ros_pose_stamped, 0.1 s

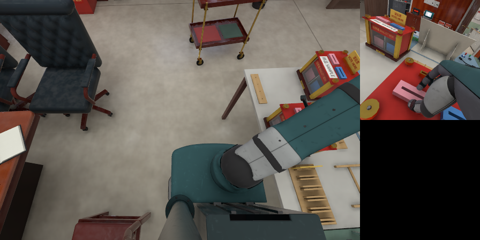R 340 -445 1002, 37 2 -93, 5 -100 -1, 11, tips 16 29 124, 16 65 125, 7 45 62. Base. Head 0 66. Camera -2 174 1716, 41 0 -91, 0 -100 0
pose: {position: {x: 0.3399, y: -0.4449, z: 1.0022}, orientation: {x: -0.982, y: -0.022, z: -0.187, w: 0.007}}
gripper: {position: 0.0112}
thumb: {thumb_x: 0.0159, thumb_y: 0.0289, thumb_z: 0.1237}
index: {index_x: 0.0160, index_y: 0.0648, index_z: 0.1249}
middle: {middle_x: 0.0068, middle_y: 0.0454, middle_z: 0.0625}
base: {forward: 0.0000, left: 0.0000, turn_left: 0.000}
head: {pan: -0.001, tilt: 1.151}

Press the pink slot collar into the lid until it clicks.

pose: {position: {x: 0.3404, y: -0.4455, z: 1.0001}, orientation: {x: -0.982, y: -0.022, z: -0.188, w: 0.006}}
gripper: {position: 0.0003}
thumb: {thumb_x: 0.0159, thumb_y: 0.0332, thumb_z: 0.1232}
index: {index_x: 0.0160, index_y: 0.0604, index_z: 0.1244}
middle: {middle_x: 0.0058, middle_y: 0.0434, middle_z: 0.0725}
base: {forward: -0.0001, left: 0.0000, turn_left: 0.000}
